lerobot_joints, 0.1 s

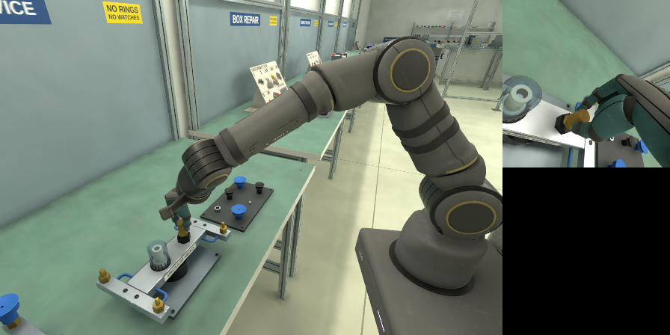R joints 10 31 25 93 120 -48 -93, 580 10 924, 0 -2 -100, 77 -64 2, 5, tips 10 27 104, 16 51 105, 5 38 58. Torso joints 510. Base. Camera 374 424 1301, 12 -87 -48, -99 -13 0
{"j1.pos": 9.8, "j2.pos": 30.6, "j3.pos": 24.6, "j4.pos": 93.2, "j5.pos": 120.2, "j6.pos": -48.4, "j7.pos": -93.4, "grip.pos": 7, "thumb_x.pos": 9.6, "thumb_y.pos": 26.6, "thumb_z.pos": 104.3, "index_x.pos": 16.4, "index_y.pos": 51.0, "index_z.pos": 105.1, "middle_x.pos": 5.3, "middle_y.pos": 37.8, "middle_z.pos": 58.3, "t1.pos": 509.9, "forward.pos": 0.0, "left.pos": 0.0, "turn_left.pos": 0.0}

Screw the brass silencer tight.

{"j1.pos": 9.8, "j2.pos": 30.6, "j3.pos": 24.6, "j4.pos": 93.2, "j5.pos": 120.2, "j6.pos": -48.4, "j7.pos": -93.4, "grip.pos": 0, "thumb_x.pos": 16.4, "thumb_y.pos": 38.4, "thumb_z.pos": 100.1, "index_x.pos": 15.2, "index_y.pos": 39.9, "index_z.pos": 101.1, "middle_x.pos": 5.4, "middle_y.pos": 37.8, "middle_z.pos": 57.6, "t1.pos": 509.9, "forward.pos": 0.0, "left.pos": 0.2, "turn_left.pos": 0.0}
